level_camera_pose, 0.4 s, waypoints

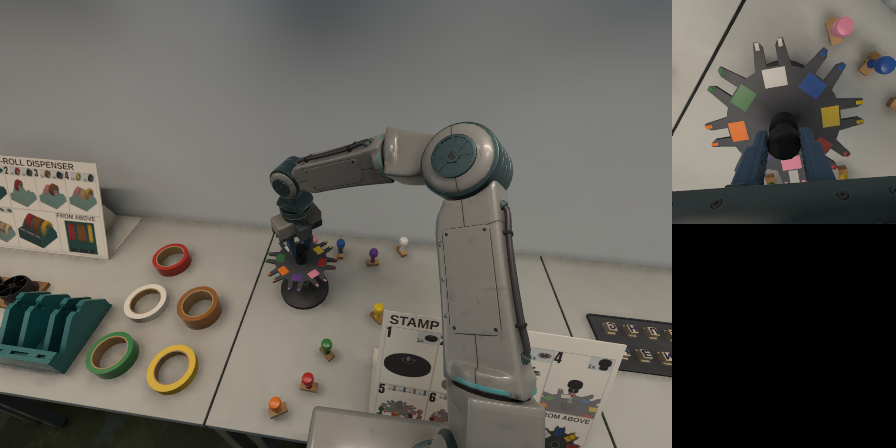R -92 630 532, 0 100 0, 84 0 54, 30. Base. Camera 813, 0 71 70, 100 0 0
R477657383500600500584500554030 B500500500

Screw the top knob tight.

R477657383500600500598500479000
